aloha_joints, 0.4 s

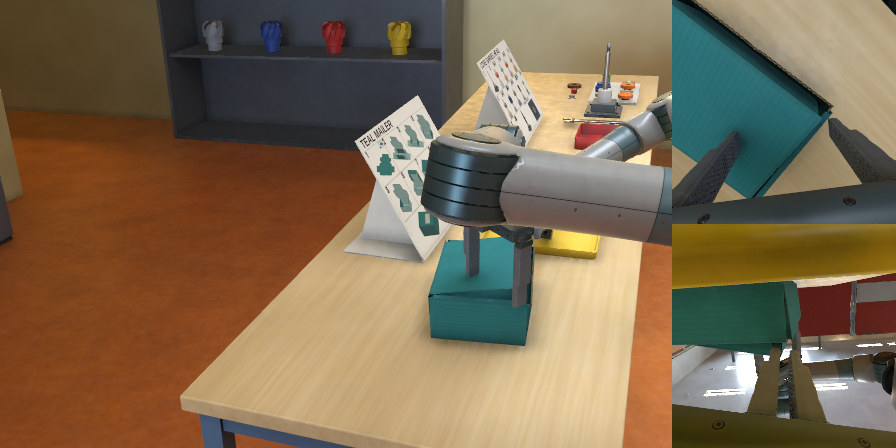R joints 51 73 -81 111 -2 50 -107, 456 -200 881, 3 100 0, -98 3 21, 11. L joints 104 27 -102 121 97 -73 -37, 483 46 884, 1 -11 -99, -78 62 -8, 110. Torso joints 600. Base. Camera 282 1271 1511, 35 -86 -38, -93 -35 -5
[1.811, 0.477, -1.781, 2.117, 1.685, -1.269, -0.638, 0.86, 0.887, 1.273, -1.410, 1.946, -0.041, 0.873, -1.864, 0.09, 0.600, 0.000, 0.000, 0.000]

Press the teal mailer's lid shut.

[1.824, 0.395, -1.812, 2.066, 1.714, -1.345, -0.620, 0.86, 0.887, 1.272, -1.410, 1.946, -0.042, 0.873, -1.864, 0.09, 0.600, 0.000, 0.000, 0.000]
